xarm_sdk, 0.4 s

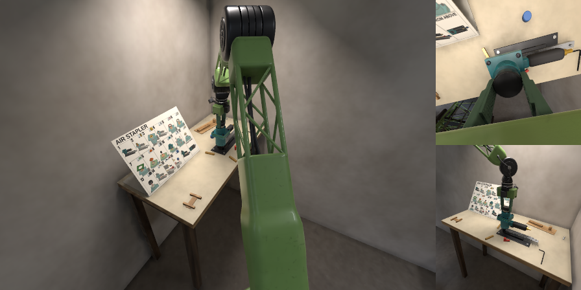R 893 -232 176, 2 -1 -100, 61 -79 2, 47. Base. Head -23 35. Camera 21 160 707, 75 -32 -57, -39 -92 0
arm.set_servo_cartesian([893.0, -231.8, 175.9, 178.6, -0.6, 37.7])
arm.set_gripper_position(381)
base.move(0.0, 0.0, 0.0)
head.move(-23.1, 35.0)

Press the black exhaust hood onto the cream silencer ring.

arm.set_servo_cartesian([892.5, -231.5, 188.2, 178.6, -0.6, 37.7])
arm.set_gripper_position(301)
base.move(0.1, -0.1, 0.0)
